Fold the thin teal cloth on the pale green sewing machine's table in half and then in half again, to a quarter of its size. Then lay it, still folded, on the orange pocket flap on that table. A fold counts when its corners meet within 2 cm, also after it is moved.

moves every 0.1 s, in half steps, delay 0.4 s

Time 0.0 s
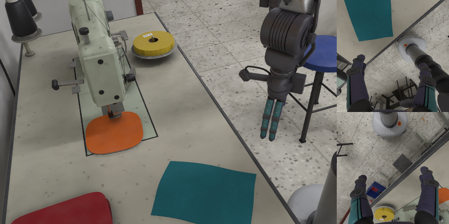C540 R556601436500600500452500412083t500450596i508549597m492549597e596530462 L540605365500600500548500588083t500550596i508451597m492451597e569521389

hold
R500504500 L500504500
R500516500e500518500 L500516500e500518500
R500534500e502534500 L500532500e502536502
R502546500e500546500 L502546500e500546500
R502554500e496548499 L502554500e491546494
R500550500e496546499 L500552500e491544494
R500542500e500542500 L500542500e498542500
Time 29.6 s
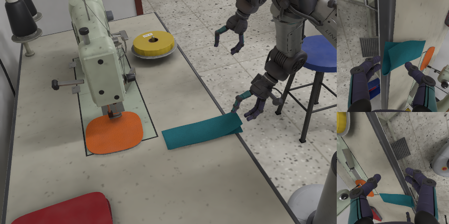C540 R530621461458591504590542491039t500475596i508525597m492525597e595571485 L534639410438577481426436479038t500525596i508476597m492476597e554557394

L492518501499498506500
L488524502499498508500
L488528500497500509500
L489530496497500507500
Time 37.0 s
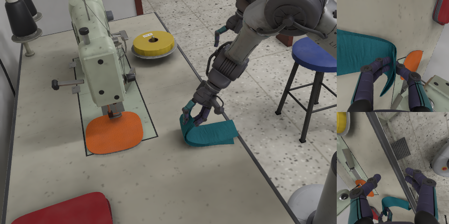C540 R530621461458591504590542491039t500475596i508525597m492525597e595571485 L500632399440578483425438478002t500504597i508491596m492491596e548556378

L547504514497500507500
L547512514497500509500
L545520514496500513500
L539522511496500513500
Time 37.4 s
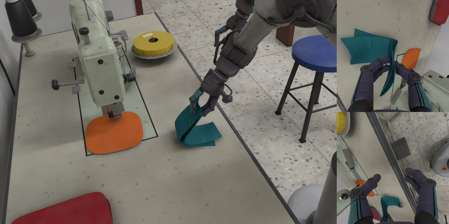C540 R530621461458591504590542491039t500475596i508525597m492525597e595571485 L506627401441579483425438478001t500504597i508491596m492491596e551552377

L530520509498500511500
L521516506499500508500
L515510503499500506500
L509504503
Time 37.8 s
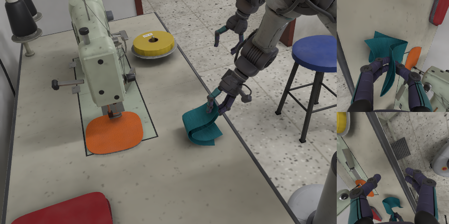C540 R530621461458591504590542491039t500475596i508525597m492525597e595571485 L516631404434573481430431480001t500504597i508491596m492491596e556552387

hold
hold
hold
L496500499
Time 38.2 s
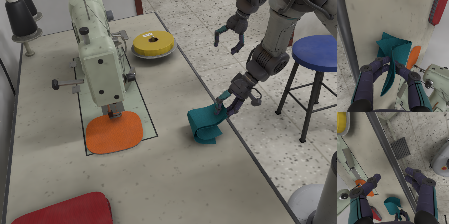C540 R530621461458591504590542491039t500475596i508525597m492525597e595571485 L520633405431570480433428480001t500504597i508491596m492491596e556553391

L489500496500500498500
L482500491
L475502488500500498500e483504485
L470504489500500498500e481508483
L465506488500500498500
L469510487500500498500
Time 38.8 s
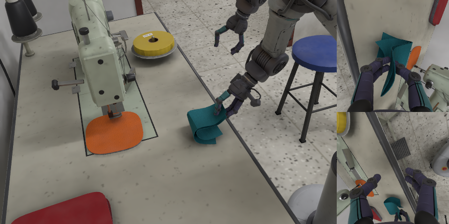C540 R530621461458591504590542491039t500475596i508525597m492525597e595571485 L519633405431570480433429480001t500504597i508491596m492491596e556553391

L476510490500500498500
L482508493
L489504496
L495502497
